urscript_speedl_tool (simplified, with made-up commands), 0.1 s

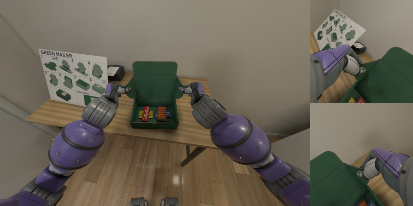R 130 328 368, -52 51 68, 79 0 61, 0, tips 16 39 124, 17 52 126, 6 45 63, -10 43 56. L -131 334 370, 53 52 67, 78 0 -62, 0, tips 17 -41 124, 19 -54 126, 6 -45 63, -10 -43 55. Base. Head 0 50. Camera 1309, 0 77 64, 100 0 0

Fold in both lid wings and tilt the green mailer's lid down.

right: speedl(in_tool([0.000, 0.000, 0.000, 0.00, 0.00, 0.00]), a=5)
right: rq_move(255)
right: set_thumb([0.000, 0.000, 0.000])
right: set_index([0.000, 0.000, 0.000])
right: set_middle([0.000, 0.000, 0.000])
right: set_ring([0.000, 0.000, 0.000])
left: speedl(in_tool([0.000, 0.000, 0.000, 0.00, 0.00, 0.00]), a=5)
left: rq_move(255)
left: set_thumb([0.000, 0.000, 0.000])
left: set_index([0.000, 0.000, 0.000])
left: set_middle([0.000, 0.000, 0.000])
left: set_ring([0.000, 0.000, 0.000])
set_base([0.000, 0.000, 0.00])
set_head([0.00, 0.00])
